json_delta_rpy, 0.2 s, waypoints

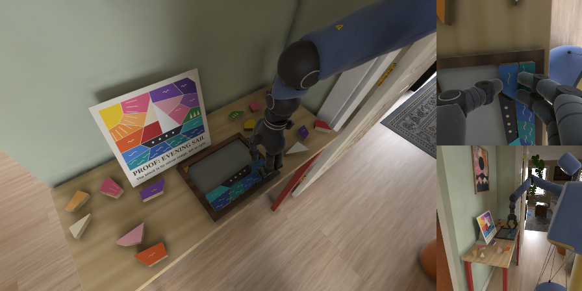R 631 -50 46, -1 0 -100, -97 -23 1, 21, tips 0 -22 176, 15 22 177, -15 21 177. Base. Camera 308 216 629, 57 -21 -80, -26 -96 7

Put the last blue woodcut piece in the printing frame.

{"arm": {"position": {"x": -0.5, "y": 3.6, "z": -0.9}, "grip": 0.13, "thumb": {"thumb_x": 0.0, "thumb_y": 0.5, "thumb_z": -0.2}, "index": {"index_x": 0.0, "index_y": -0.7, "index_z": -0.4}, "middle": {"middle_x": 0.0, "middle_y": -0.4, "middle_z": -0.3}}}
